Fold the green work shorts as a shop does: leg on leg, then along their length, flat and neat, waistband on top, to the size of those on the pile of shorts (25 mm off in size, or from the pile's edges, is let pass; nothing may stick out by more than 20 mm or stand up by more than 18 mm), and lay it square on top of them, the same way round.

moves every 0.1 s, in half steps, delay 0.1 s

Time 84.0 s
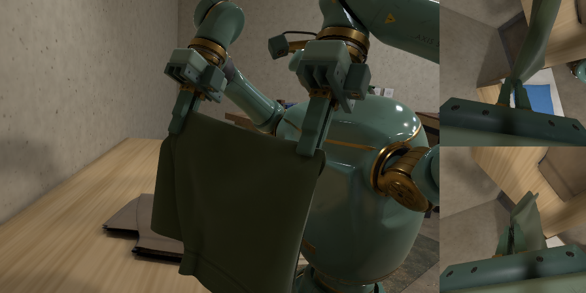C515 R483528379474588460556547568008e499505468 L528527345470589464555546570010e599507327

hold
R494498502498498501500 L499500506500498500500
R488500503498496501500 L494500509500496500500
R482502505498494501500 L489500512498494501500
R479500504497492502500 L487500516498492501500
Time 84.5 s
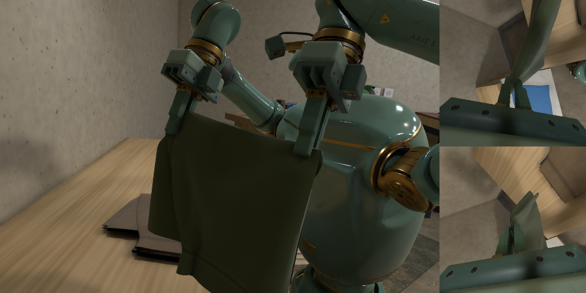C515 R482528380474588459554548569008e499506469 L527527346471589464553546571010e598507327

R478500503497492502500 L486500519498492501500
R475502502497492502500 L486500519498492501500
R471502503495490503500 L483502518498490501500
R469502504494488502500 L480504520500490500500
R467502505494488502500 L479502523498490501500
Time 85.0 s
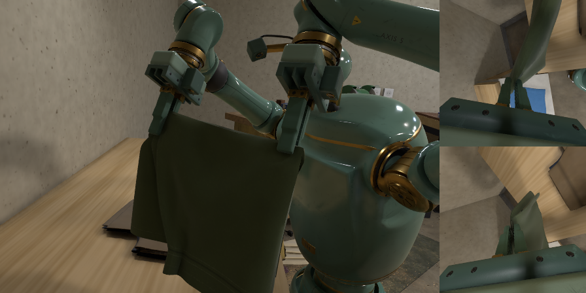C515 R474529380476586454547551571008e495509472 L522528350474588460546548575010e592503330

R464502504495488503500 L479502523498488501500
R463502502495488503500 L477502527498488501500
R463502502495488503500 L474502526498488501500
R462502501493488504500 L474504526498486501500
R463504502492486503500 L475504528498486501500
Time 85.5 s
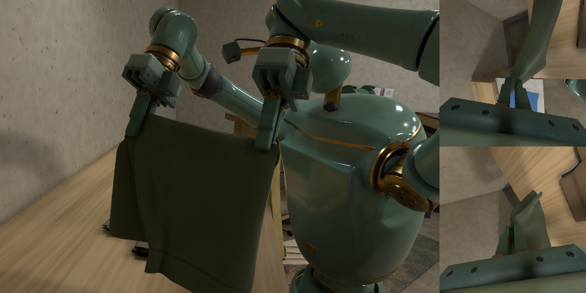C515 R464530381480583448538556574008e491513474 L515529357478587456537549579010e582500335

R462504504494486502500 L474502529499486503500
R462504504495486503500 L474504529499488503500
R465502501493488504500 L474504526498488501500
R465502501493488504500 L474502526498488501500
R465502501495488503500 L473502527498488501500
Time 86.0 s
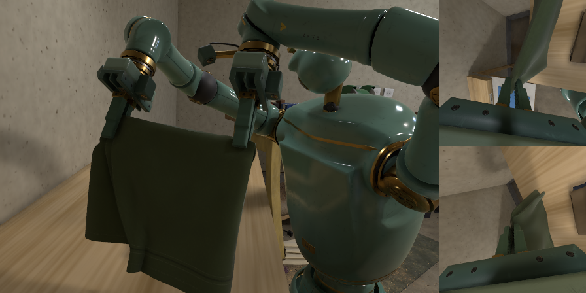C515 R454532381485579441527561575008e488518475 L508531364483587453526550582010e571497342

R469502501495488503500 L474504526498488501500
R471502500495488503500 L476504523497488502500
R472500501494490502500 L476502523497490502500
R475500502494490502500 L479502523498490501500
R477500501495490503500 L481502522500490500500
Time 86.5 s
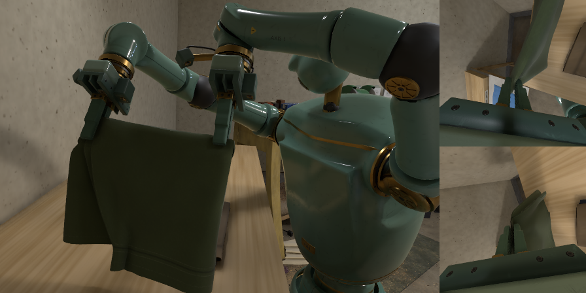C515 R445533381490576436518565574007e488521472 L500532370488585449517552584010e562496351

R478500500497492502500 L483502518500492500500
R481500500497494502500 L485500514499494503500
R486500500497494502500 L487500513499494503500
R488500500497496502500 L492500513498496501500
L495500508
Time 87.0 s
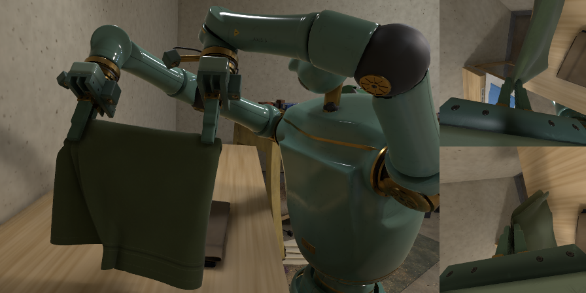C515 R439534381494574433511567573007e491522466 L495533374491585448510552585009e556495357

L499498503500500500500
R501496502
hold
hold
hold
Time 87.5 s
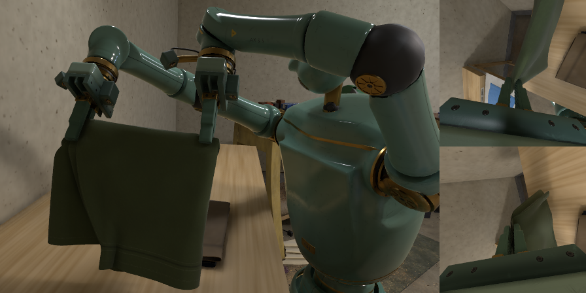C515 R439534381494574433511568573007e492522465 L495533375491585448510552585009e556495358

hold
L503496501
R503496498 L504496499
hold
hold
hold
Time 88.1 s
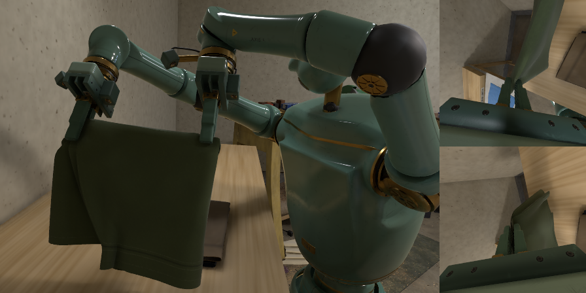C515 R439534381494574433511568573007e492522464 L495533374491585448510552585009e556495358

hold
hold
hold
hold
hold
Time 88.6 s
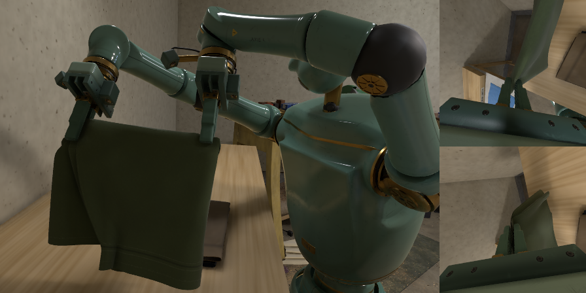C515 R439534381494574433511568573007e492522464 L495533374491585448510552585009e556495358

hold
hold
hold
hold
hold
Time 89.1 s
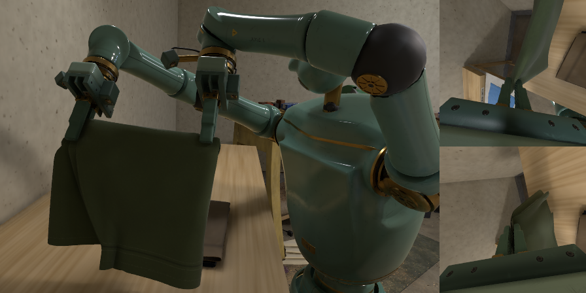C515 R439534381494574433511568573007e492522464 L495533374491585448510552585009e556495358

hold
hold
hold
R502508503500498500500 L502508503
R502520506 L501520504
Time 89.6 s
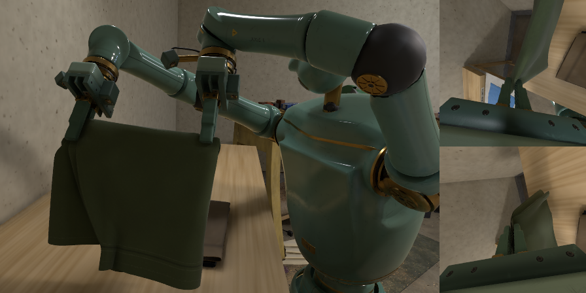C515 R439534381494574433511568573007e492522464 L495533375491585448510552585009e556495358

R500530507 L501530504
R500534507 L502534506500498500500
R503536508 L503538508
R503538512500498500500 L502538511
R503540515 L503540515e489514498
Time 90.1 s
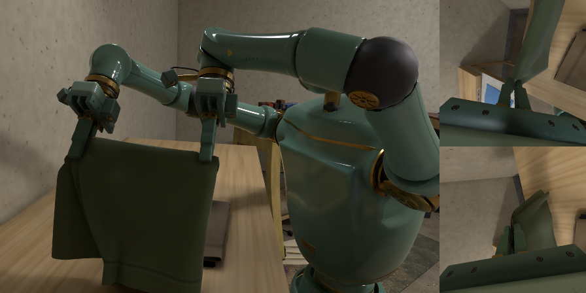C515 R439543383494574433510567573007e485528473 L495543376492585448509553585009e553500356

R504538517 L503540519e491508504
R506536520 L506536520
R504532521 L505530518
R504528517 L504526517
R504520514 L504520514
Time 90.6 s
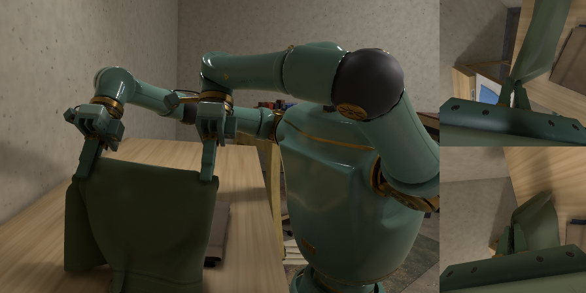C515 R439554387495574433510567573007e480535483 L496553381492585448509553585009e549504356

R504510509 L503510508
hold
hold
L503498501
hold
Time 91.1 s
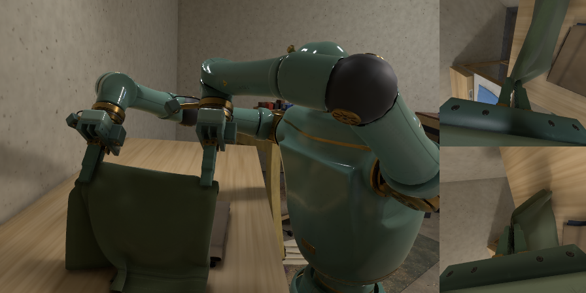C515 R440556389495574433510567573007e478537486 L496555382492585448509552585009e548505356

hold
hold
B499499500
B495492500
B490481500
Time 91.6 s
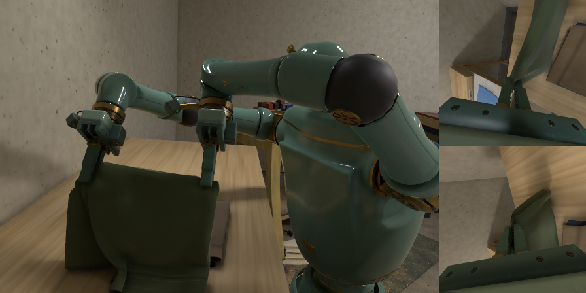C515 R440556389495574433510567573007e479537486 L496555382492585448509552585009e548505356

R502496506500500500500 B484471501
B479464500
R504496502 B478461500
B478461500
B480465500
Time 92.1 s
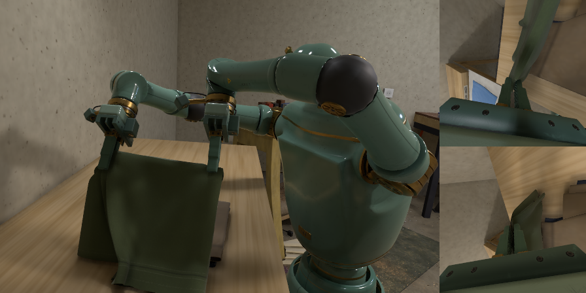C515 R442556409495574433510567574007e481537503 L498555403492585448509552585009e550505374

B485473500
B491484500
hold
hold
hold
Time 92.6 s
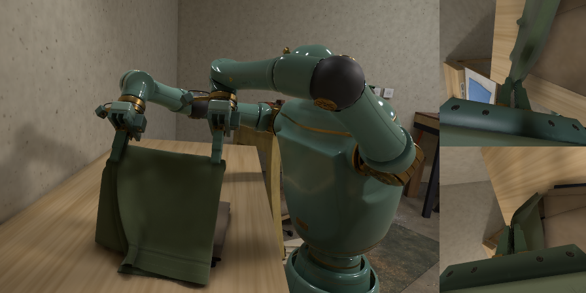C515 R443556421495574433510567574007e482537517 L499555414492585448509553585009e551505388

hold
hold
hold
hold
hold
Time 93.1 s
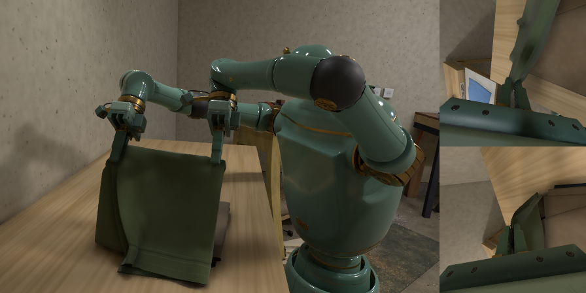C515 R443556420495574433510567574007e482537517 L499555414492585448509552585009e551505388

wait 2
R503502505 L502502506
R502506511 L503506512
R502506513 L504508517
R503506515 L505510518
R502508518 L506510520
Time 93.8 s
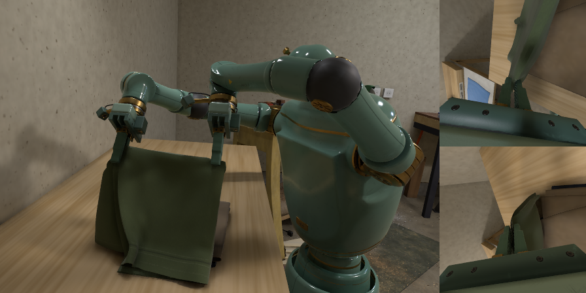C515 R444558422495574433510567574007e482538519 L500557416492585448509552585009e550506389

R503510519498500501500 L504512521
R504510521 L504512521
R504510521 L505512523
R504512521 L505512526
R504512524 L504512528
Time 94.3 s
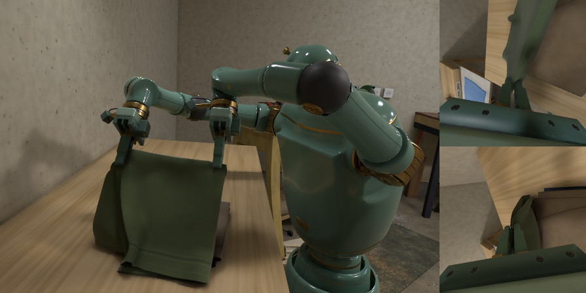C515 R444561428495574433510568573007e480540526 L501561422492585448509553585009e547508391

R504512528 L504514528
R504510528 L504514528503500501500
R504512528 L505514530
R504514528 L507514529
R505516530 L505516530502500499500
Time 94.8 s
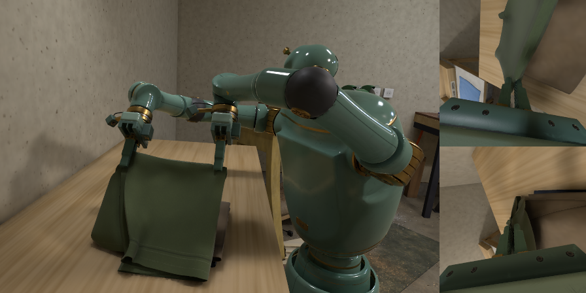C515 R445565435494574433510568573007e479543534 L501565430491586449509552585009e543510395

R505516530 L505516530
R506516527 L507518529
R506518527 L507520529503500501500
R504520528 L504520528
R505518526 L503520527e488508522
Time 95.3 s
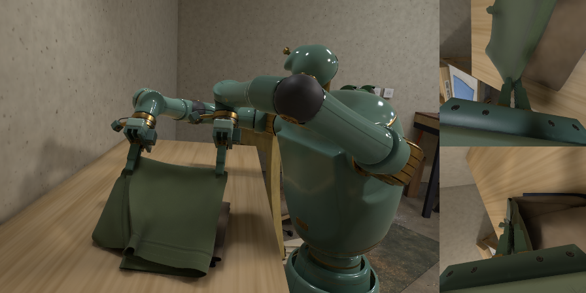C515 R446570442495574433510568573007e479547542 L502570437492586450509550586008e539514400

R505518523 L505520526
R503520522 L506520524
R504520521 L504520524502502499500
R504520521 L503520522
R505518518 L503520519503500501500
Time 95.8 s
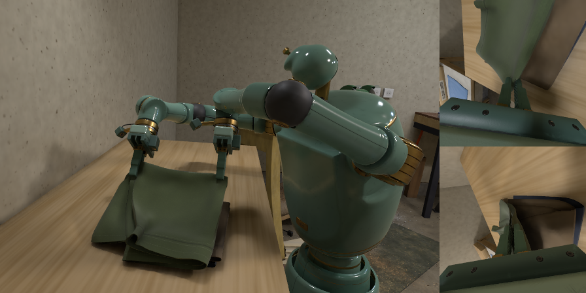C515 R446576449495574433510568573007e480551549 L503576444492587451510550586008e536517405

R502516518 L505520518
R503516515 L505518516
R503516515 L505516516
R504514514 L503516515
R504514514 L503516512502500499500
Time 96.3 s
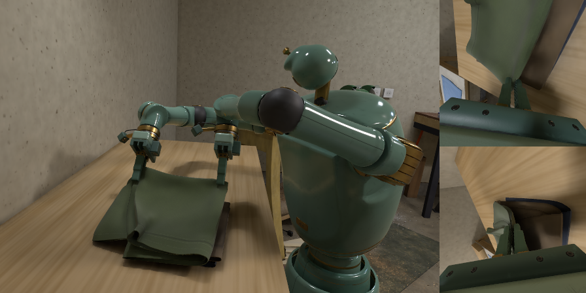C515 R447581453495574433510568573007e481553554 L504582449491587452510549587008e533522408

R503512512 L504512509
R502508511 L504510509
R503504505 L503506508
hold
hold
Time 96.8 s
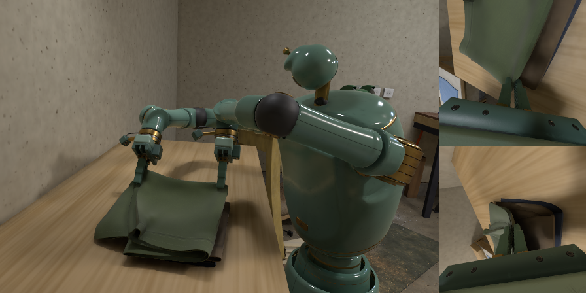C515 R447584455495574433510568573007e482555556 L504585451492588452510548587008e532524410

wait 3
R501500502 L502500503
R501502504 L503504508
R501504509 L502506511
R503506508502502499500 L502506511
R503506508 L503508512
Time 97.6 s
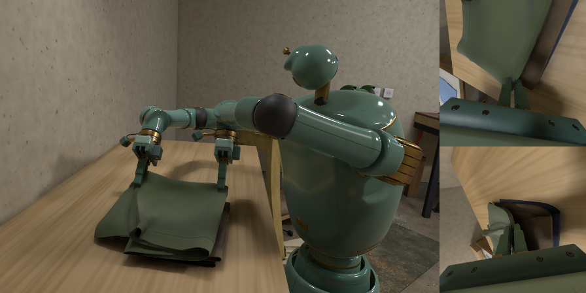C515 R447585456495574433510568573007e482556557 L504586452492588452510548587008e531525411

R501508509 L503510515
R502510511 L503510515501500502500
R504508509 L503510515
R503508508 L504512514
R503510508 L504514514
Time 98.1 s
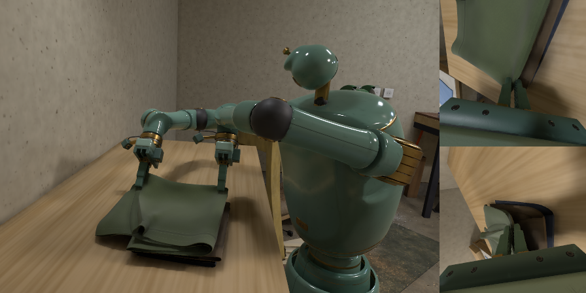C515 R448588458494574433511567573007e483557559 L505589456491588453509548587008e530527414

R503512508 L502514513
R503512508 L502512511
R502510506 L502512511
R502508506 L504510509
R503508505 L503508508
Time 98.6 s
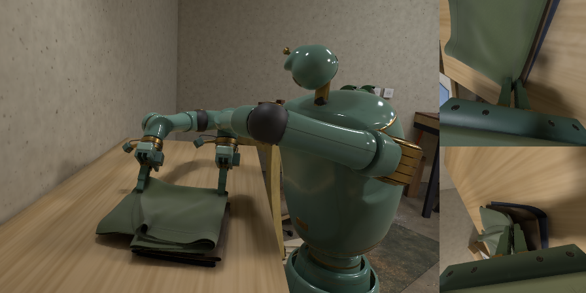C515 R448591460494574433511567573007e483558561 L505593459491588453509548587009e529530417

R502508503 L502508506
hold
hold
hold
R502496503500500500510 L503498505500500500508
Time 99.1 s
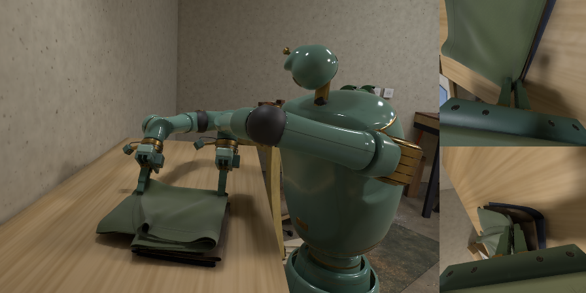C515 R448593460495574433511567573007e484559561 L505594460491588453509548587009e529532418

R503496508500500500519 L503498508500500500518
R502494511 L502496511
R502494511501500502511 L502494511500500500510
R503494512 L503494512
R504494514 L504494514
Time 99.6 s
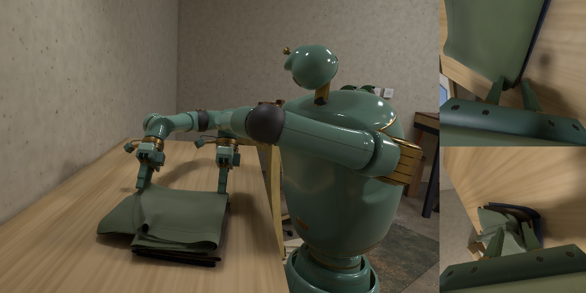C515 R448592463494574433510567574037e484559563 L505594462491588452509548587037e528531420

R504494517 L504494517
R503492522 L504492521
R504488528 L504488528
R505484530 L505484530
R505480530 L505480530
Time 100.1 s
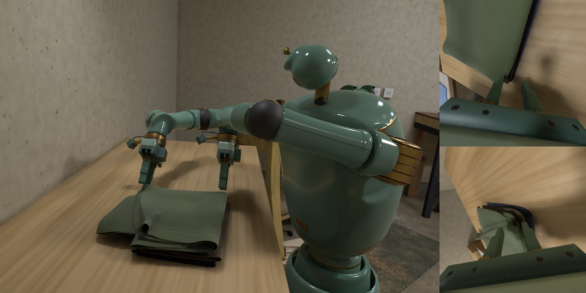C515 R449590469494574433510567574037e486558568 L506592468491588453509548587037e529530425

R504474531 L505476530
R503466527 L503468527
R505464518 L503466519
R504478509 L502478511
hold
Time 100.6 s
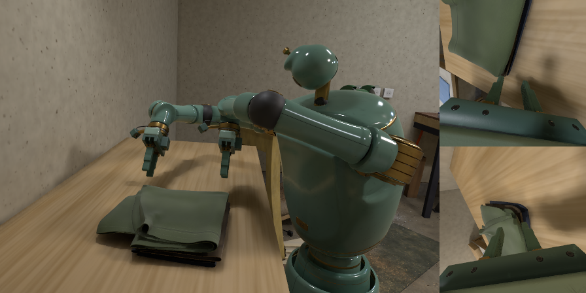C515 R450583475494574433510567574037e489555573 L507585474491588453509548587037e530525432

R500498500
hold
hold
hold
R500500500
L500500500
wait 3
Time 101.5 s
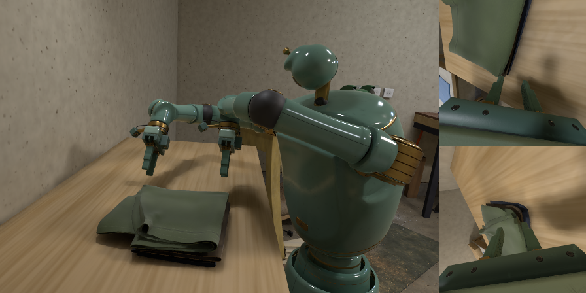C515 R449582475494574433510567574037e489554574 L507584475491588453509548587037e531525432

R503494493500500500491 L501494490502500499491
R506488487502500499482 L499490479504500499482
R507486481 L499486472507500500500e498498461
R506484480504500499491 L497484471506500498491e499498462
R506482477 L498484468504500499500e501496458
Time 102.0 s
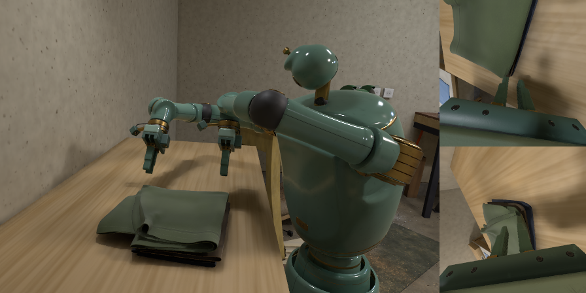C515 R450580472495575434511566575010e488553572 L506582470492589456510545589009e530524427

R508480476504500499490 L498484463506500498491
R507482474504500499500 L496482462506500498500
R507478471504500499500 L495480460507500500500
R509480470504500499500 L499480458509500499500
R510480467504498499500 L498482456509500499500
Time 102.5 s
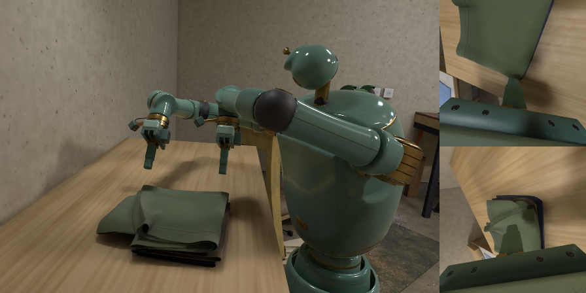C515 R452575466495578437511563577000e484550564 L505578461492592461510540591000e532523414

R508480464504498499500 L497482454509500499500
R508480464504500499500 L497482452508500497500
R508482461504500499500 L498484449508500497500
R510484460504500499500 L497486447511500498500
R510490457504500499500 L496490446511500498500
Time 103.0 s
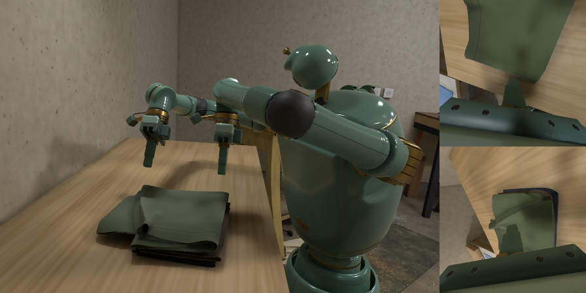C515 R454570455496581441511559580000e481546554 L504573447494595470511531595000e536522399

R509492456503500501500 L496492446511500498500
R508494454503500501500e495482456 L497494447511500498500
R508496457503500501500 L497496452509500499500
R507496474 L499496469
hold
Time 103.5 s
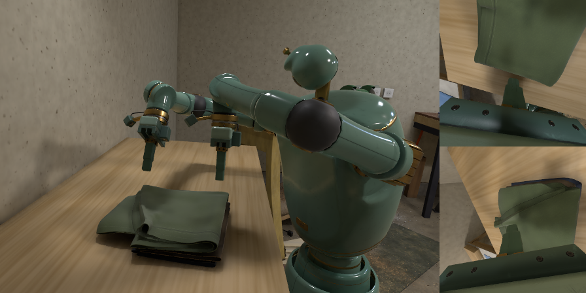C515 R456569443497583444511556582000e479542542 L503572433495598479511521597000e543524384

R501498502 L501498502500498500500
hold
R502498496 L499500496
R506498480503500501500 L497500478504500499500e510512479
R506500462 L497500459509500499500e521520460
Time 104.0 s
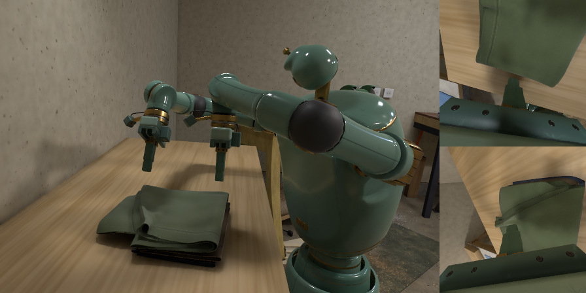C515 R456569442496583444511556582000e479541541 L502572432496598480511520597000e543524383

R509502451504500499500 L497502447510500501500
R509504451 L496504446510500501500
R509502456503500501500 L496504450509500499500
R510504457 L498506453509500499500
R509504458 L497506454509500499500
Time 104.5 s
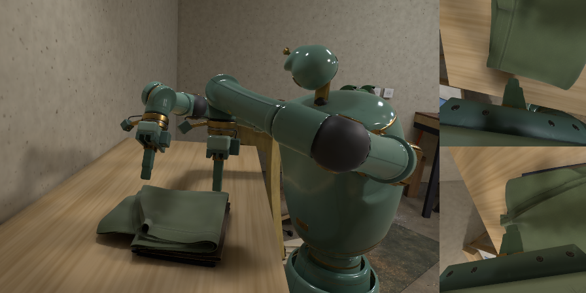C515 R458570431497584447511553584000e480540528 L501573419496599488511512599000e550528372

R509506458503502501500 L498506456509500499500
R508506461 L498504461507500500500
R508506464 L498504463506500498500
R506506470502500499500 L497504466506500498500
R506506472 L496506469506500498500
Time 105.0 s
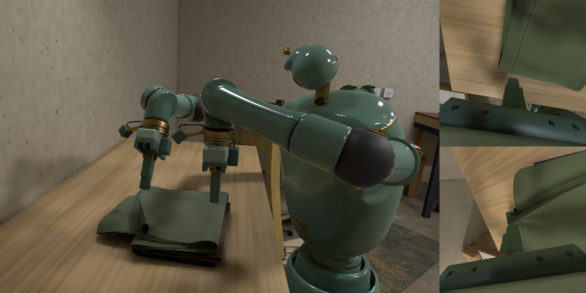C515 R460572419497586448512552585000e482539517 L500575407497600497511503599000e557532365

R507504474501500502500 L497504471506500501500
R506502477501500502500 L499502477503500501500
R504500488 L501500487
R502500496 L502500496500500500500
hold
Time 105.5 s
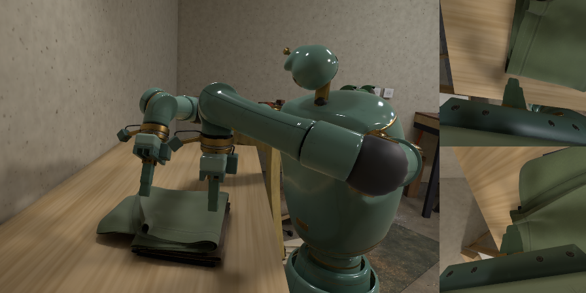C515 R461573413497586450512550586000e484539509 L500576401498600501511500599000e560533362

hold
R501498502501492504500 L501502502501500502500
R501498502503486508500 L499508503501500504500
R500498500504482509500 L499512503502500506500
R502500499502480511500 L500514500502500506500
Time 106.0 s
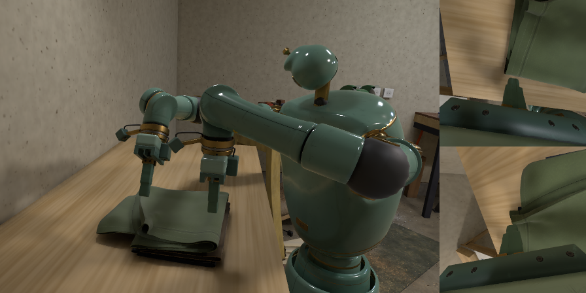C515 R461573413497587450504550587000e484539509 L499577401496600501511499599000e561534361

R500500500502478513500 L500516500500500507500
R499500503503476512500 L499516503501500509500
R501500502504474514500 L501518502503500508500
R502500499503472515515 L501520502501500509500
R502500499504470517500 L499520503501500509500
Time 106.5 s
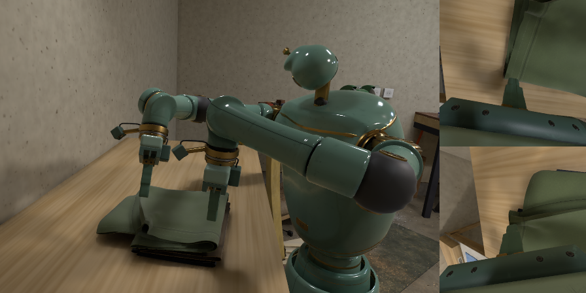C515 R462574413497588452478546586000e485538508 L499582401489599502511499599000e563539359

R500500500504470517527 L499518503501500509500
R500502500504470517500 L501518502501500509500
R500504500505468518518 L501518502501500509500
R500504500505466518500 L501516502502500506500
R502504499504466517500 L500514500502500506500
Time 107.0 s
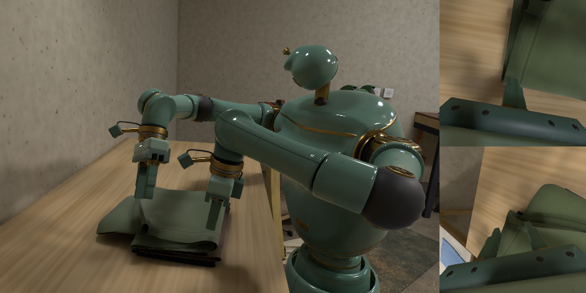C515 R462575413497589455446537576051e485537507 L499587402481598503511499599000e566544357

R501504497504468517500 L500512500502500506500
R501506497504468517500 L501510502501500504500
R501506497504468517500
R502508499503468515500
R502506496503470515500
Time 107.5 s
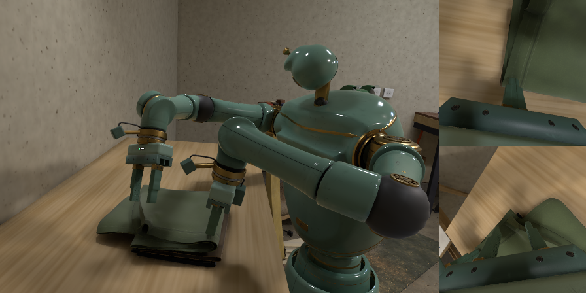C515 R462576412497590457421524556051e486537505 L499590402477597504511499599000e568547356

R502508496503470515500
R502506496504472514500
R501508497503474512500
R501506497503476512500
R503506498502476511500
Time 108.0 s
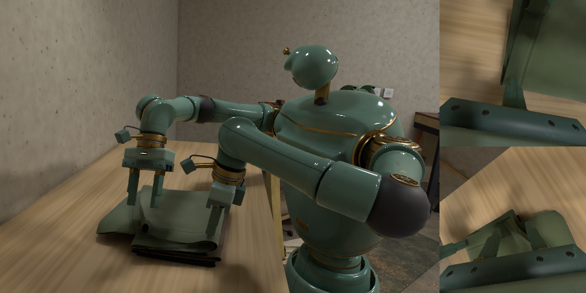C515 R462579411496591459406511533051e487538503 L499590402477597504511499599000e568547356

R503504498502478511500
R501506497502480511500
R501504497501484509500
R502504499502486506500
hold
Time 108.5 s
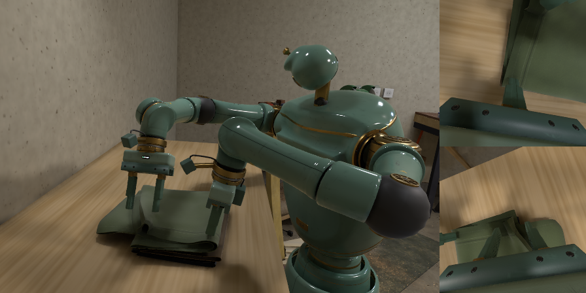C515 R462581411496591460401502515051e488538502 L499590402477597504511499599000e568547356

hold
hold
L502500499
L502502499
L501504502
L501506502
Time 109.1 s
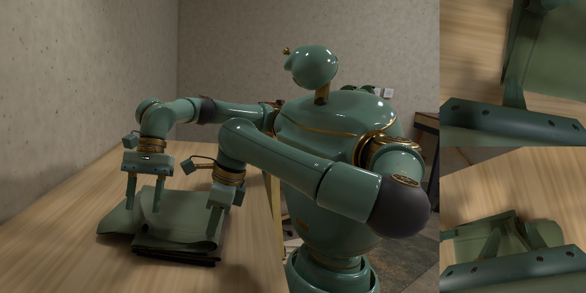C515 R462581411496592460401501513051e488538501 L499590402477597504511499599000e568547356

L501506502
L502504499
L502504499
L501504502
L501506502
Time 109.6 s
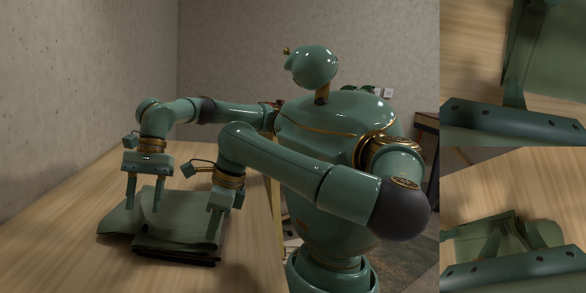C515 R462581411496592460401501513051e488538501 L499592402477597504511499599000e568548355

L501506502
L500504500
L500504500
L503504501
L503504501
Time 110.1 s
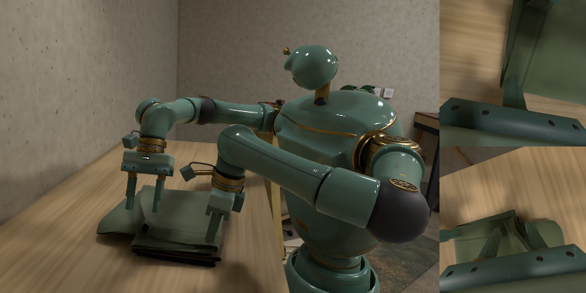C515 R462581411496592460401501513051e488538501 L499594402477597504511499599000e568549355

L501504502
L500504500
L500504500
L500506500
L501506502
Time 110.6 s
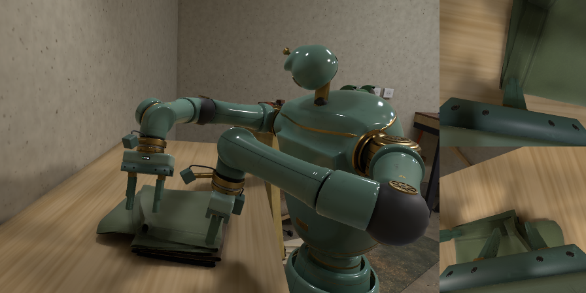C515 R462581411496592460401501513051e488538501 L499595402477597504511499599000e568550355

L503504501
L503504501
hold
hold
hold
R502504499
